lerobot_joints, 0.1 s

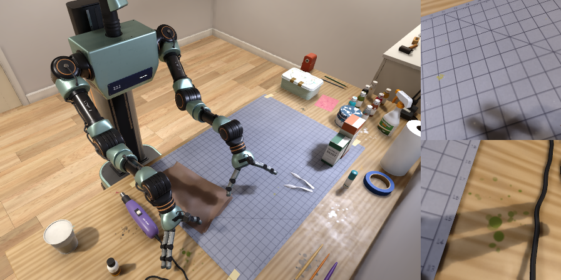R joints 49 2 56 0 -67 69, 787 -260 22, 60 -3 -80, 26 -94 23, 126, tips 0 -102 125, 12 102 128, -12 101 129. L joints 51 -15 52 -10 -60 77, 800 76 54, 68 -11 -73, -32 -94 -16, 126, tips 0 102 126, 12 -102 129, -12 -102 129. Torso joints 566. Camera 1114 -515 916, -49 52 -70, 70 71 4
{"right_j1.pos": 48.7, "right_j2.pos": 1.6, "right_j3.pos": 55.5, "right_j4.pos": -0.2, "right_j5.pos": -67.2, "right_j6.pos": 69.2, "right_grip.pos": 100, "right_thumb_x.pos": 0.0, "right_thumb_y.pos": -102.2, "right_thumb_z.pos": 125.3, "right_index_x.pos": 11.5, "right_index_y.pos": 102.5, "right_index_z.pos": 128.4, "right_middle_x.pos": -11.5, "right_middle_y.pos": 101.3, "right_middle_z.pos": 129.3, "left_j1.pos": 50.8, "left_j2.pos": -14.7, "left_j3.pos": 52.3, "left_j4.pos": -9.8, "left_j5.pos": -60.3, "left_j6.pos": 77.0, "left_grip.pos": 100, "left_thumb_x.pos": 0.0, "left_thumb_y.pos": 101.6, "left_thumb_z.pos": 125.7, "left_index_x.pos": 11.5, "left_index_y.pos": -102.3, "left_index_z.pos": 128.6, "left_middle_x.pos": -11.5, "left_middle_y.pos": -101.5, "left_middle_z.pos": 129.1, "t1.pos": 566.2}

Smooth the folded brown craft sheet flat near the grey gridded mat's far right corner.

{"right_j1.pos": 48.5, "right_j2.pos": 1.4, "right_j3.pos": 55.6, "right_j4.pos": -1.0, "right_j5.pos": -67.0, "right_j6.pos": 69.1, "right_grip.pos": 100, "right_thumb_x.pos": 0.0, "right_thumb_y.pos": -101.9, "right_thumb_z.pos": 126.4, "right_index_x.pos": 11.5, "right_index_y.pos": 101.6, "right_index_z.pos": 128.5, "right_middle_x.pos": -11.5, "right_middle_y.pos": 101.9, "right_middle_z.pos": 128.4, "left_j1.pos": 50.8, "left_j2.pos": -14.8, "left_j3.pos": 52.2, "left_j4.pos": -10.0, "left_j5.pos": -60.4, "left_j6.pos": 77.1, "left_grip.pos": 100, "left_thumb_x.pos": 0.0, "left_thumb_y.pos": 101.6, "left_thumb_z.pos": 125.7, "left_index_x.pos": 11.5, "left_index_y.pos": -102.6, "left_index_z.pos": 128.4, "left_middle_x.pos": -11.5, "left_middle_y.pos": -102.4, "left_middle_z.pos": 128.2, "t1.pos": 566.0}
